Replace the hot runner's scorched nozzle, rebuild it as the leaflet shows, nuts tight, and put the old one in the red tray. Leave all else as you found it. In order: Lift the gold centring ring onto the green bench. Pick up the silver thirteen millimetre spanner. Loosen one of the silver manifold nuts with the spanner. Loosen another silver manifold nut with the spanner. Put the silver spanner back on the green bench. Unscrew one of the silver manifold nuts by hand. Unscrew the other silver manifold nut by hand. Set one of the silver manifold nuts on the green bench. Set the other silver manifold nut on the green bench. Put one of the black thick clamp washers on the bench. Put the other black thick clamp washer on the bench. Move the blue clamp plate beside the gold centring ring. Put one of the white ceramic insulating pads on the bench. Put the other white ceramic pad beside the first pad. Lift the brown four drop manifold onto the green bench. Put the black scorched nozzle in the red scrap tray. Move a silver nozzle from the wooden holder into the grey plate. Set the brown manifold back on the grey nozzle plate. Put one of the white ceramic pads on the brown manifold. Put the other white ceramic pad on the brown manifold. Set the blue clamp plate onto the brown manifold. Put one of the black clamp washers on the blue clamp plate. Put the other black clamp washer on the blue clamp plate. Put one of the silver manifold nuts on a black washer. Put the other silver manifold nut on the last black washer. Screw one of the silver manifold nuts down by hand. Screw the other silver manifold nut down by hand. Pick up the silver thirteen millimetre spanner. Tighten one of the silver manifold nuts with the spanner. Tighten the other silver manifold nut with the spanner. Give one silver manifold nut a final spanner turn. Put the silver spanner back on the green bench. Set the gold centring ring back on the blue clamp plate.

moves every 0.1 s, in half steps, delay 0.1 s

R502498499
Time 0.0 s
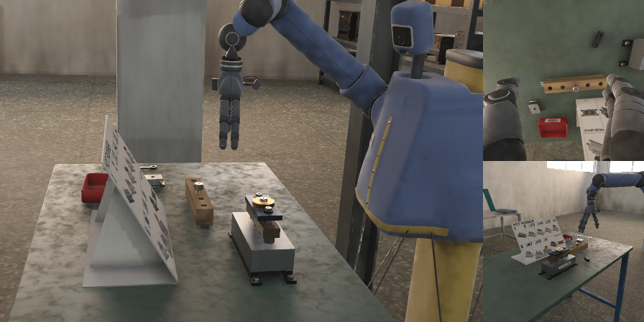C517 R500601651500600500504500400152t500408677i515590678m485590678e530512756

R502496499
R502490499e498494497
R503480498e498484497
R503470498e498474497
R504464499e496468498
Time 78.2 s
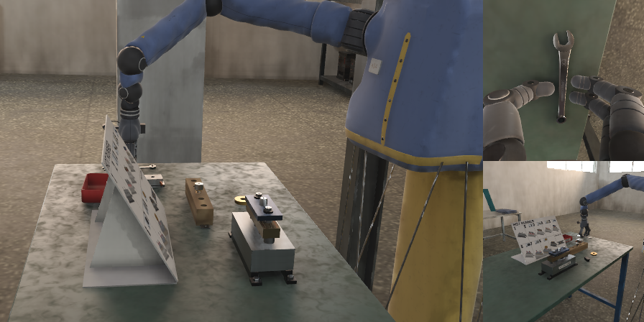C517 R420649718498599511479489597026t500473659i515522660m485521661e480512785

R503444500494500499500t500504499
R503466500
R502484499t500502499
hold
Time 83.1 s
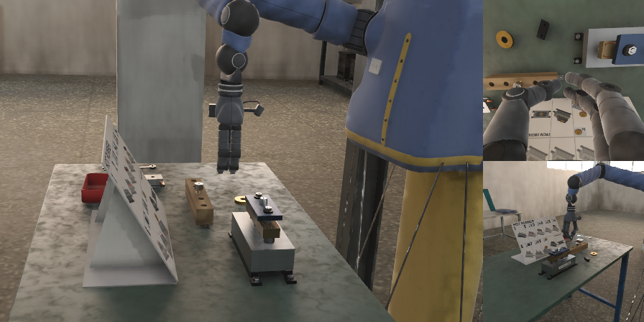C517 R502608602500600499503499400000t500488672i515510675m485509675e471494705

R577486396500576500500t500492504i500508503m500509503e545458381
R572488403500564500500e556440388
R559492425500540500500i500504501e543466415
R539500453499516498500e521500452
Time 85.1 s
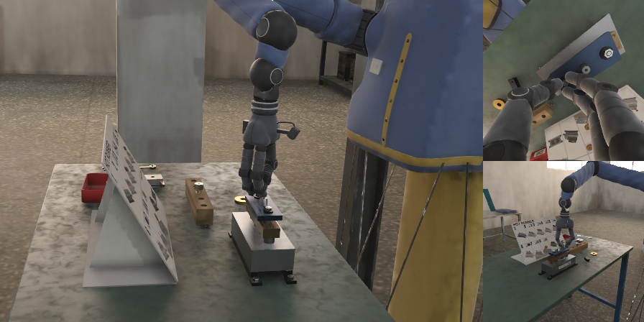C517 R520613577500600500452500412000t500487677i515512679m485508678e482491671

Rt500505497i500493497m500498498
R502498499501492502500t500504498i500494497
R502498499501460502500i500493497e506486495
R502498499500424500500
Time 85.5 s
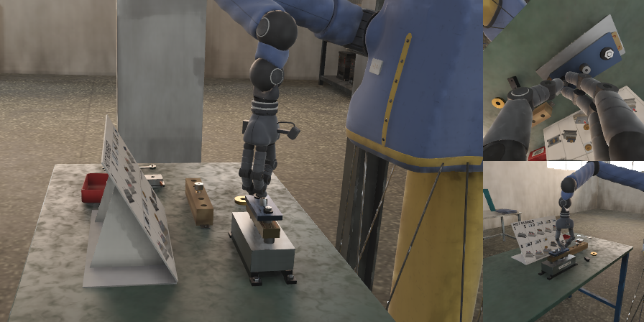C517 R520613576500600500456500410000t500488676i515512678m485507677e482491671

R500498500500406500500t500504498i500492497m500498499e510470500
R500498500500400500500t500505498i500494498
R499498498501398502500t500505498m500498499e515466494
R499500498501396502500i500494498
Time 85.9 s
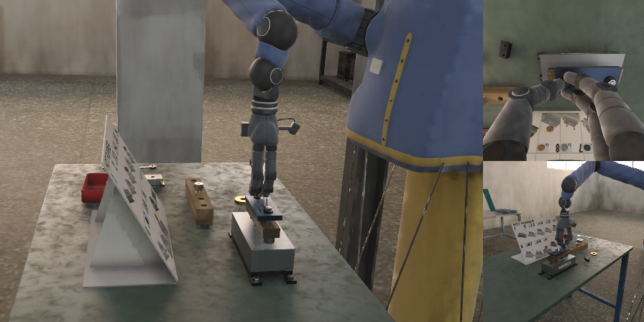C517 R520612577500600500513500401000t500490675i515510678m485506676e485485671

R498498497498398501500t500501500i500498499m500501501e520466490
R499498496500398500500
R502498496500398500500m500500501e520468490
R502500496500396500500i500499500
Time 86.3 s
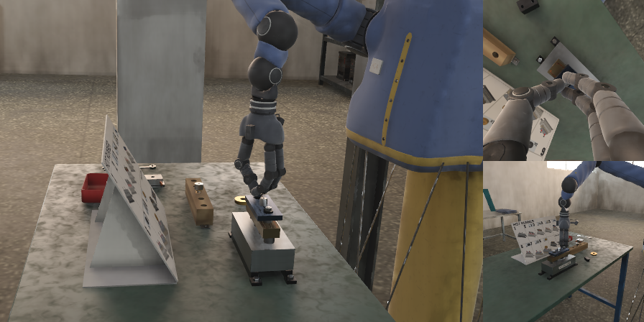C517 R519612577500600500577500437000t500491675i515507677m485506676e489477669

R503500498498394501500i500499500e524464489
R506500498500396500500
R506498498500398500500
R503500498500396500500i500499500e526468485
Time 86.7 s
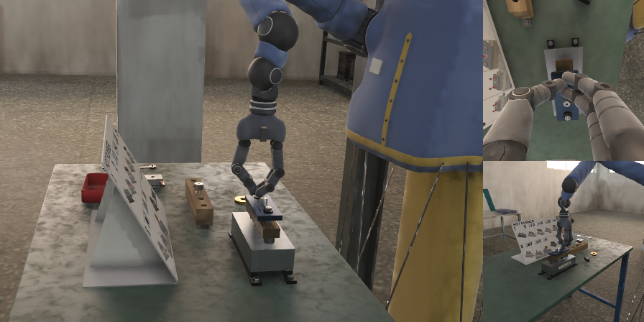C517 R519612576500600500599500516000t500490675i515506677m485505676e494469666

R503500498500396500500
R504500499501396502500e534464482
R504500499500398500500
R506500501500398500500e534468482
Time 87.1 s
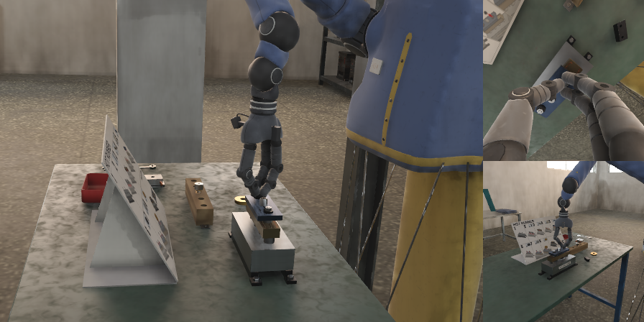C517 R520612575500600500560500580000t500490675i515506677m485504676e500461663

R506500501500398500500
R504500502500398500500
R504502502500396500500e537472479
R506500501500394500500
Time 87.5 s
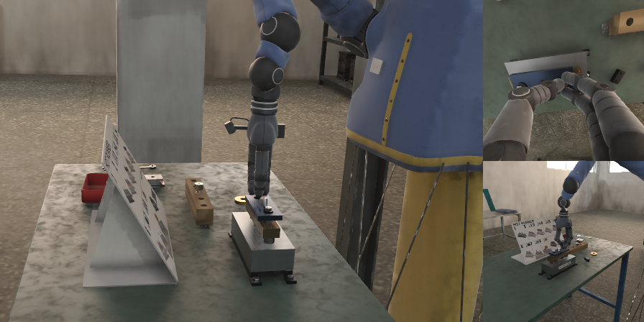C517 R520612575501600500490500600000t500490675i515506677m485505677e508454660

R506500501501392502500t500502500
R504502502500390500500t500503499i500498499m500499499e545472476
R502502503500390500500t500504499m500498499
R502502503500392500500i500497499m500498499
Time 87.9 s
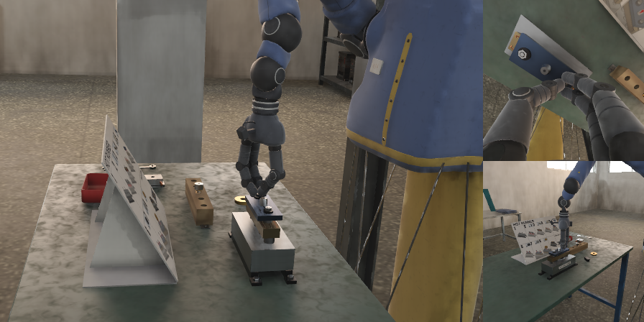C517 R521612575500600500429500571000t500491675i515506677m485505677e518447655

R502502503500392500500t500505498i500497499m500497499
R501502504500392500500i500496499e549478473
R501500504500394500500
R501500504501428502500t500501499i500500499m500500499e525492483
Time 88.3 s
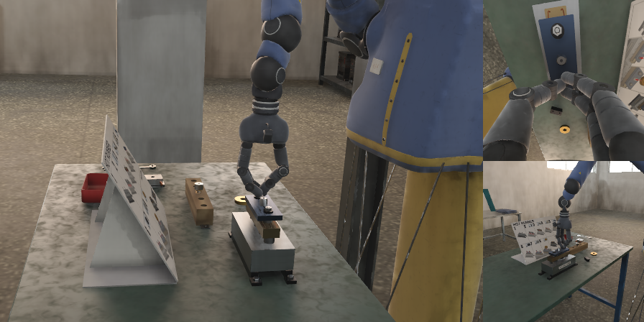C517 R521612576500600500400500490000t500492674i515505677m485505676e528441650

R500500503500468500500t500495501i500507500m500507501
Rt500489502i500512501m500513502e484510505
R500500500498500501500t500488503i500512502m500512502
Rt500489502
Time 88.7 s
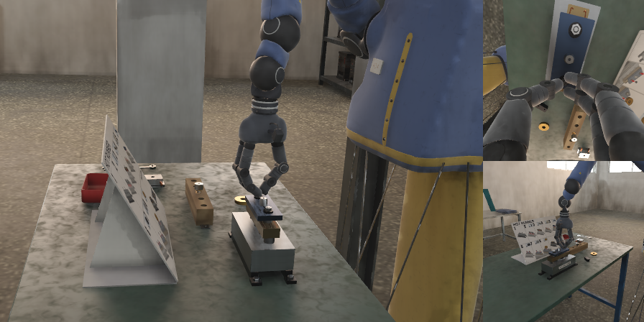C517 R520612576501600500406501467000t500488675i515511677m485511677e531439649

Rt500495501
Rt500499500
hold
hold
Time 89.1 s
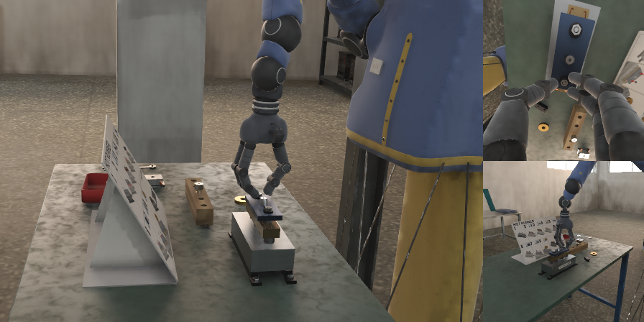C517 R521612576500600500406500467017t500479677i515518678m485518678e531439649

Rt500501500
R503500500
hold
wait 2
R502498499500540500500e441532525
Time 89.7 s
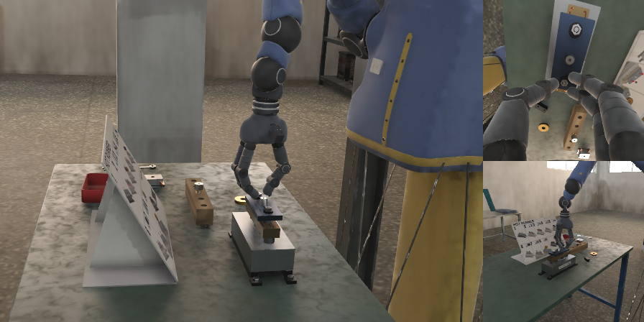C517 R521613576500600500406500467016t500480677i515518678m485518678e530440649

R502498499500580500500
R500498500499602498500
R502498499500606500500
R505498496500606500500
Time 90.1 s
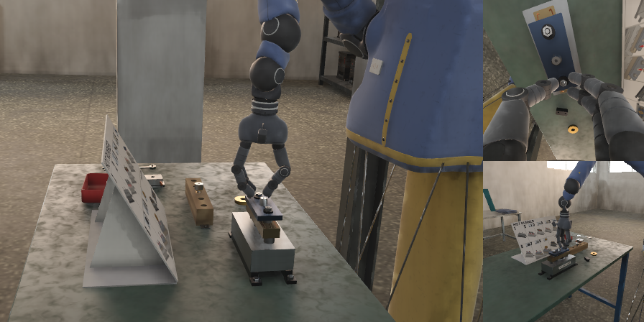C517 R520612576500600499403500523016t500480677i515518678m485518678e519445655

R505498496500604500500e456536515
R502498499500604500500
R500500500500604500500
R500500497500602500500e461538512
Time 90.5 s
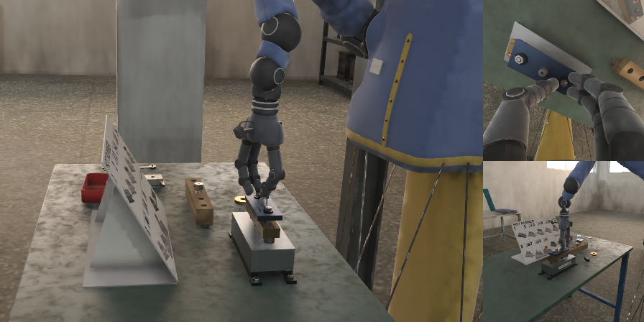C517 R520612575500600500446500584016t500480677i515518678m485518678e509453659

R500498497500602500500
R502498499500602500500
R502498499500602500500e467540513
R502498499500604500500
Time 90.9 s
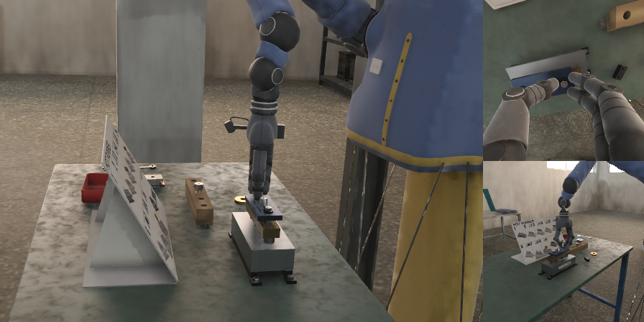C517 R520612575500600499517500598016t500480677i515518678m485518678e501460663

R500498500500604500500e470540510
R501500502502602499500
R503498500502604499500e472540509
R503500500500604500500
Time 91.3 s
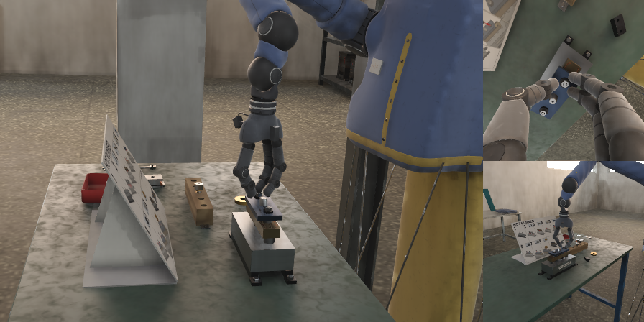C517 R519612576500600500574500567016t500480677i515518678m485518678e495468666

R503498500500604500500
R504500502500604500500e476540508
R504500502500604500500
R503498500501602502500
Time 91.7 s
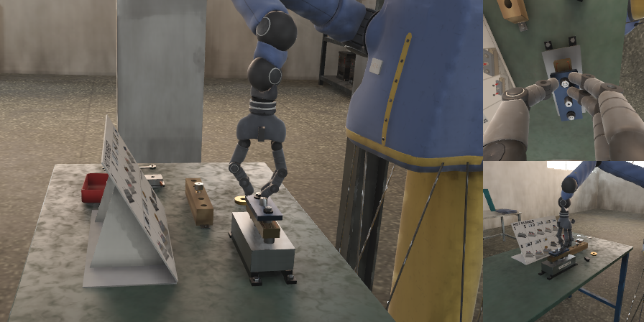C517 R519613576500600499599500488016t500480677i515518678m485518678e489476669

R504498502502596499500e485534504
R503498500500588500500e496512501
R504498499500590500500e494512502
R507498500500594500500
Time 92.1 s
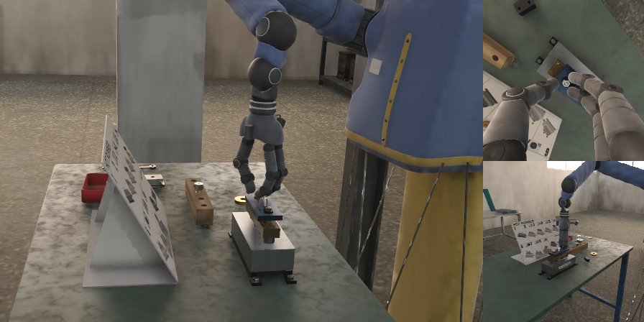C517 R519613576500600500574500433016t500480677i515518678m485518678e486482670

R506500501500596500500
R503500500500598500500e485536504
R504498499500598500500
R506498498500600500500e488532501
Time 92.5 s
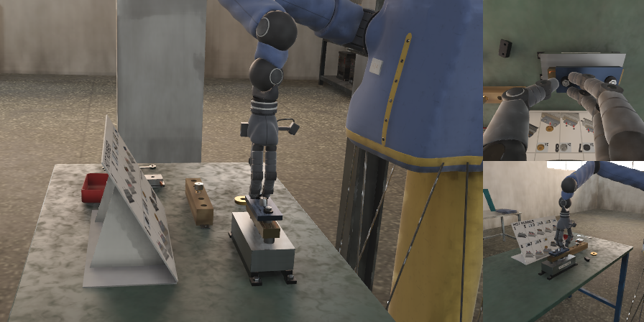C517 R520613577500600500514500401016t500480677i515518678m485518678e483488671

R504500499500594500500t500504500i500496500m500496500
R503500498500562500500t500505500i500495500m500495500
Rt500505500i500494500m500495500
R504500499500504500500t500505500i500494500m500495500
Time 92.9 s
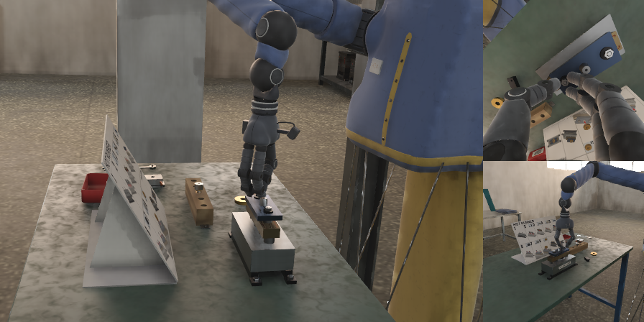C517 R520613576500600500453500412010t500483677i515516678m485515678e481494672

R503498500t500505500i500494500m500495500
Rt500501500i500494500m500495500
R502498499t500502499i500497498m500499499
Rt500505497i500495497m500498498
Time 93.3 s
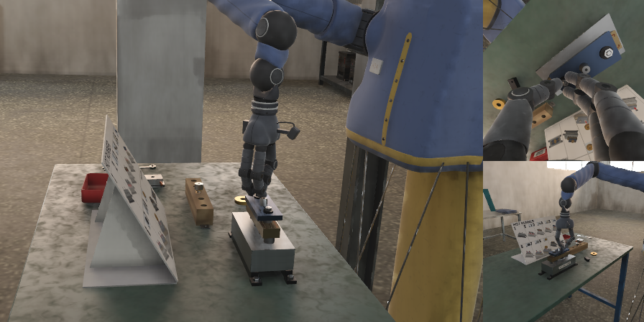C517 R520613576500600499452500412002t500486677i515511680m485509678e481494672

Rt500509496i500493496m500496498
Rt500509496i500492496m500496498
R502498499501496502500
R502498499501464502500t500505498i500493497m500499499e506488495
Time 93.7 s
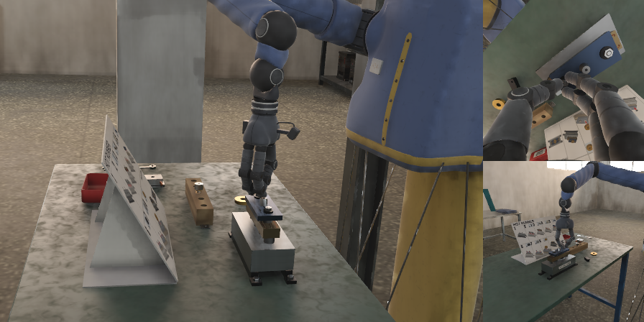C517 R520613576500600500452500412000t500488676i515512679m485508677e481494672

R502498499500426500500t500505498i500492497m500499500
R500498500500406500500e510472497
R500498500500402500500t500506498
R502498499501402502500t500507497i500490496m500497498e516468491
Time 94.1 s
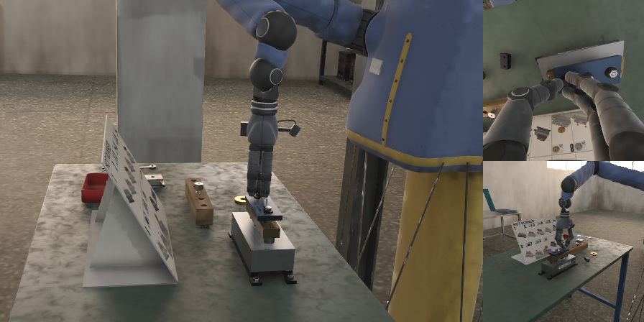C517 R520613577500600500494500400000t500488676i515512679m485508677e482490671

R502498499501402502500m500496498
R502498499500400500500t500507497i500491496e515468494
R502498499500398500500
R502498499501396502500
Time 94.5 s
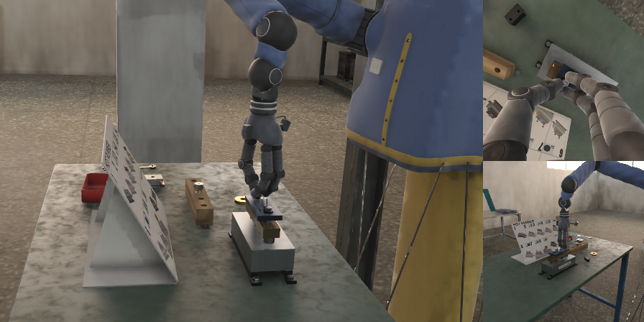C517 R520613576500600500561500421000t500489676i515512679m485509677e486482670

R502500499501396502500e522466489
R502500499500396500500
R503500500500398500500
R503500500501396502500e525466483
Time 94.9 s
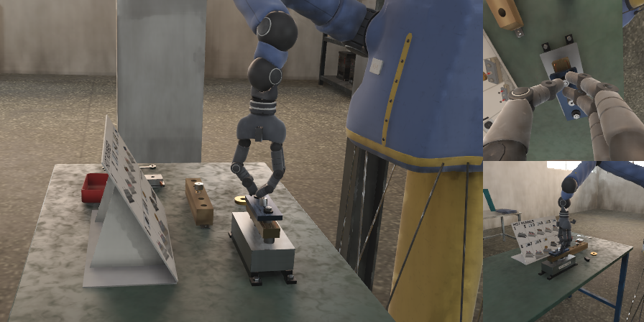C517 R519613576500600499600500493000t500490675i515512679m485509677e490475668

R503500500501396502500
R504500499501396502500e530464483
R503500500501396502500
R503500500501398502500i500492497e531466481
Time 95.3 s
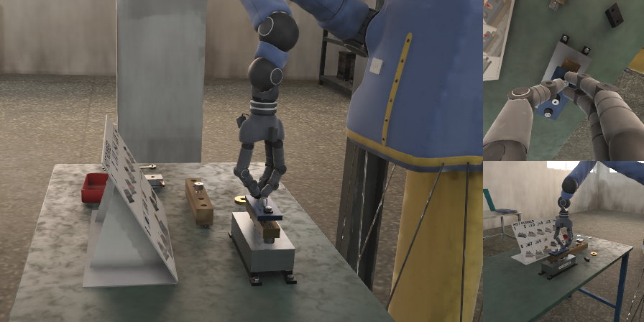C517 R520613575500600500577500563000t500491675i515511678m485510677e495467665

R503500500501396502500
R503500500500398500500e534468482
R504502499500396500500t500504499i500497499m500495498
R506502501500394500500t500501500i500499500m500496499
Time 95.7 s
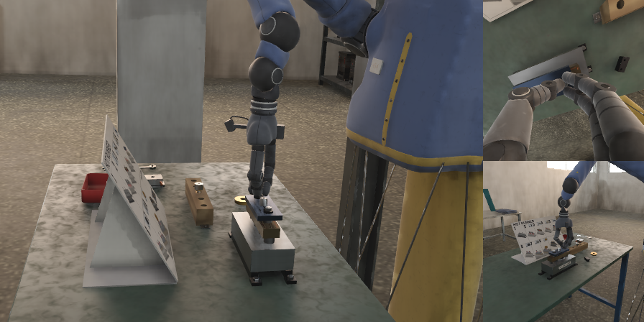C517 R520612575500600500513500599000t500491674i515506676m485511678e502459662

R504502502501396502500t500501500e537470479
R504502502501396502500
R504502502500396500500e540472477
R502502503500394500500
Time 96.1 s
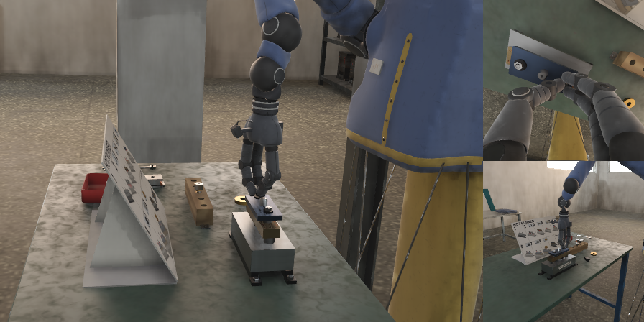C517 R521612575500600500441500581000t500490675i515506677m485510678e511452658

R502502503500394500500
R502502503500390500500i500501500m500498499e546474475
R502502503500390500500i500500499
R501502504500390503500i500500499m500498499
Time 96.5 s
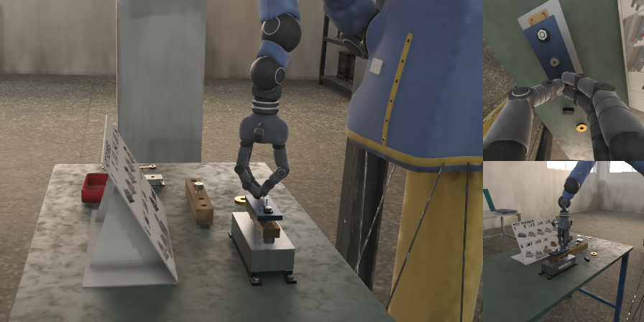C517 R521612575500600500401500516000t500490675i515506677m485509677e520445654

R501502504500414503500t500501500i500501500m500500499
R500502503500456500500t500496501i500506502m500504501e502502493
Rt500491502i500510502m500509501
Rt500490501i500511501m500510501
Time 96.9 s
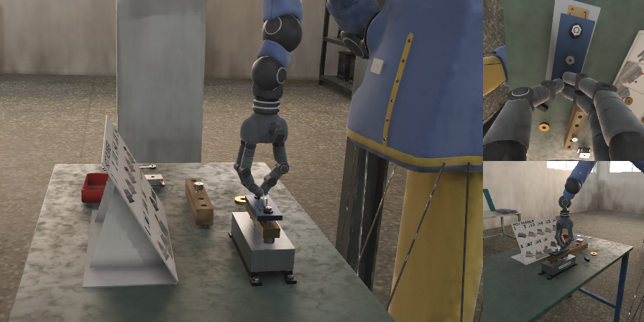C517 R521612576500600500406500467000t500488675i515509677m485510677e527441651

R503500500t500492501
Rt500495500
Rt500499500
hold
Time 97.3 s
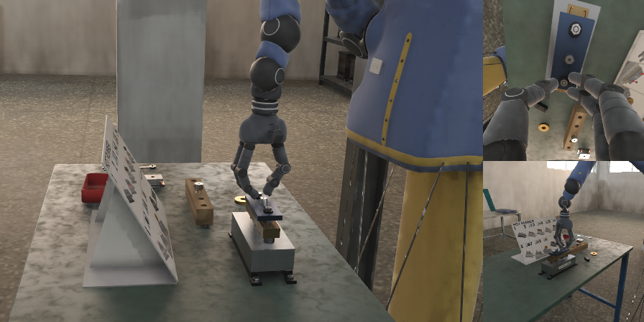C517 R521613576500600500406500467017t500479676i515518678m485518678e526441651

R502498499500506500500e479514506
R502498499500540500500t500501500e441536525
R502498499500578500500
R500500500500598500500
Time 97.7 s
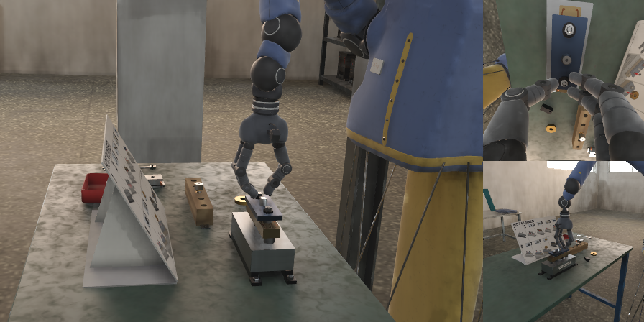C517 R521612576500600500401500486016t500480676i515519678m485518678e521444653

R502498499500602500500
R506498498500602500500
R505498496500602500500
R503500498500602500500e463538511
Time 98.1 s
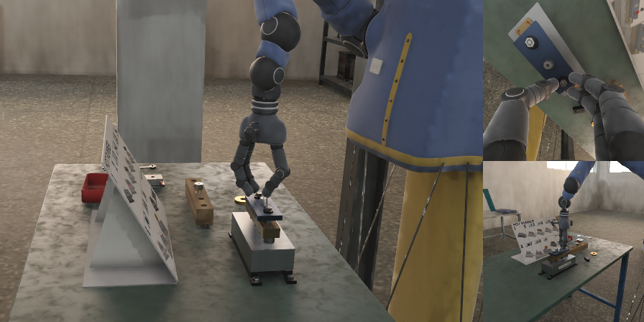C517 R521612576500600500418501557016t500480676i515519678m485518678e510452659

R499500498500602500500
R500498497501604502500
R502498499502602499500e466540511
R500498500500604500500
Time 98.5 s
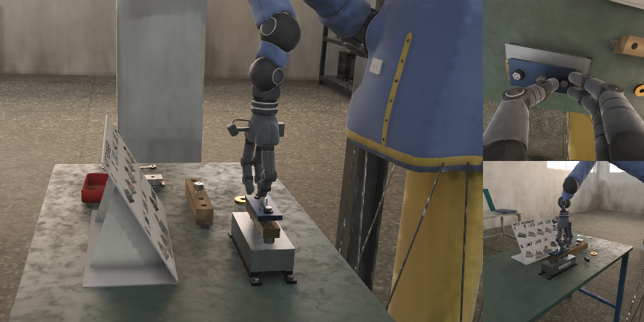C517 R520612575500600500479500598016t500480676i515519678m485518678e502459662

R500500500500604500500
R502498499500602500500e470542510
R500498500500604500500
R503498500501604502500
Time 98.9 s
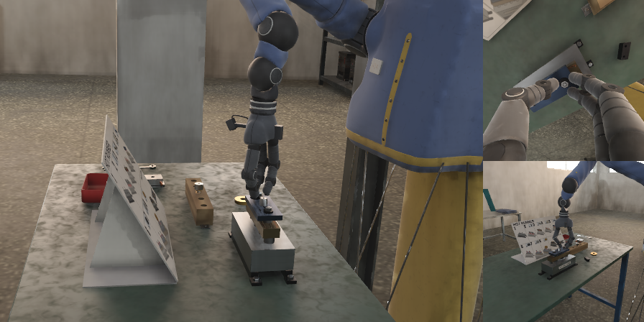C517 R520612575500600499551500586016t500480676i515519678m485518678e495467666

R503500500502604499500e475540507
R503500500502602499500
R501498502500602500500
R504500502500602500500e479540508
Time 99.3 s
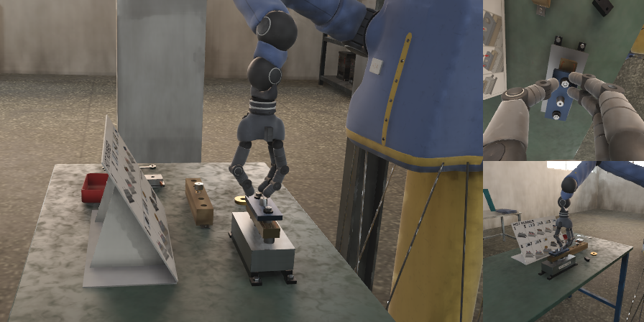C517 R519612576501600500596499527016t500480676i515519678m485518678e490475668

R501498502500598500500
R503498500501590502500e492520499
R503498500501590502500e493514500
R507498500500594500500e490522503
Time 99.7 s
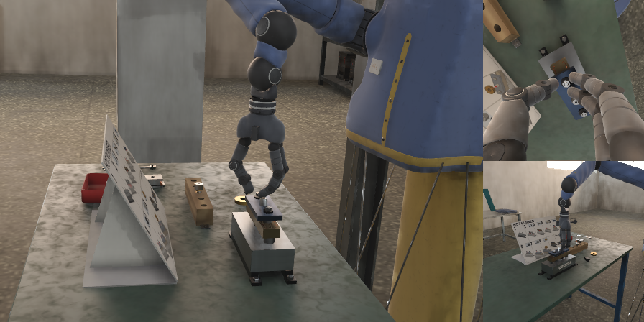C517 R519612576500600500591500459016t500480676i515519678m485518678e486481670

R506500501499600498500
R503500500500602500500e484538505
R503498500502602499500
R504498499500598500500e488532501
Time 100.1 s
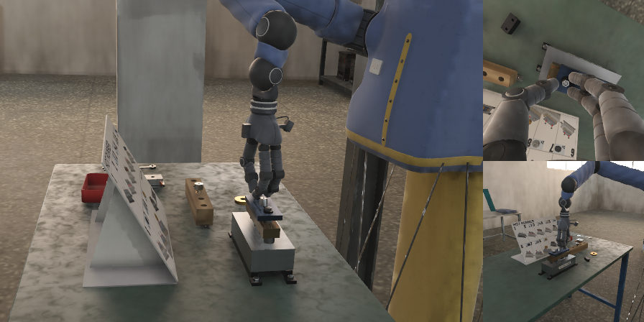C517 R520613577500600500541500409016t500480676i515519678m485518678e483487671

R506498498500598500500
R507500500500598500500
R504500499500596500500t500502500i500498500m500498500e490532500
R504500499500566500500t500504500i500496500m500496500
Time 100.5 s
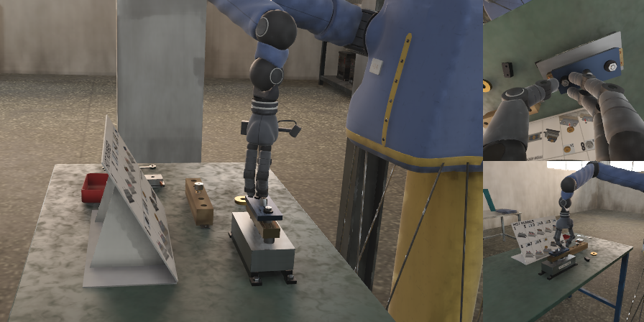C517 R520613577500600500471500404016t500480676i515519678m485518678e481494672

R503498498500528500500t500504500m500496500
Rt500504500i500496500m500496500
Rt500504500i500496500m500496500
Rt500504500i500496500m500496500
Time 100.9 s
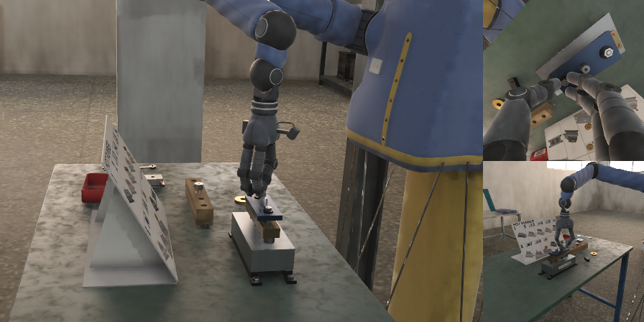C517 R520613576500600500451500413008t500484676i515515678m485514678e480496672

Rt500504500i500496500m500496500
Rt500499500i500495500m500496500
R503498498500498500500i500495500m500496500
R502498499500468500500t500503499i500498499m500499500
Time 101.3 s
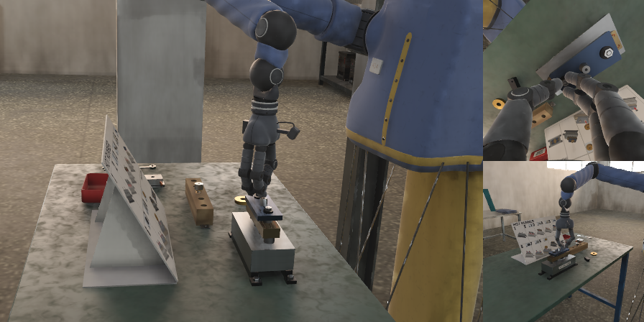C517 R520613576500600500452500412002t500486677i515511679m485509678e480496672

R501500502501430502500t500507498i500497498m500498499
R501498502501406502500e510472497
R502498499500400500500t500506498i500494497m500498498
R500498497500400500500t500506498i500492497m500497498e512468496
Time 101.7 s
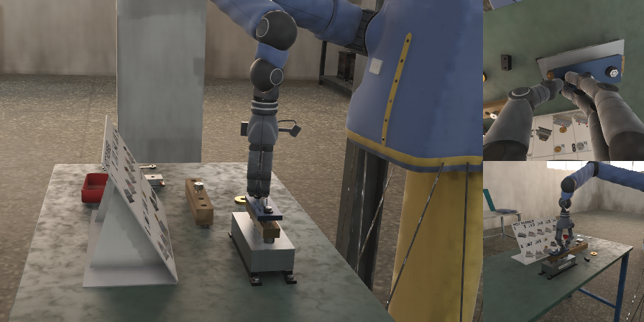C517 R520613577500600500501500400000t500489676i515512679m485508677e481493672

R500498497500402500500t500507497i500492496m500496498
R500498497500402500500i500491496
R502498499500402500500t500507497e514470495
R502498499501402502500
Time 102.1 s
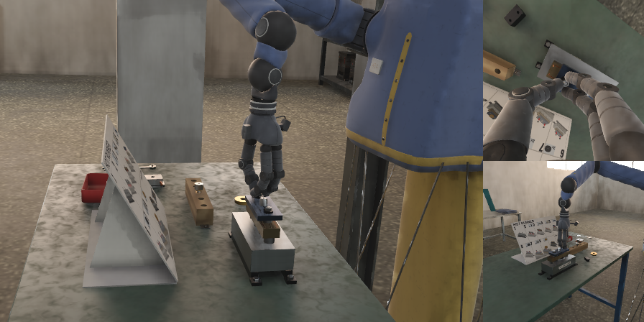C517 R519613576501600500567499426000t500489676i515512678m485507677e484486671

R503498498501400502500t500508497i500492497
R504498499500396500500e518468491
R504498499500396500500
R504498499500398500500
